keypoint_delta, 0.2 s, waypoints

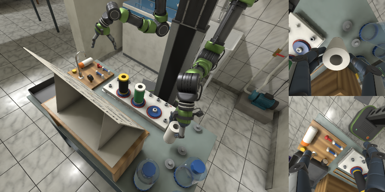R -206 547 880, 0 100 0, 99 0 12, 126, tips 0 -75 145, 12 74 146, -12 74 146. L 210 572 309, -1 100 0, 7 0 -100, 50, tips 0 33 145, 12 -34 147, -12 -33 146. Base. Camera 750, 9 76 65, 99 -12 0

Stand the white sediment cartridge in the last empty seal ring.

R500500500t500500500i500500500m500500500 L482487548500500515502499486t500477493i500520495m500520495 B500500500
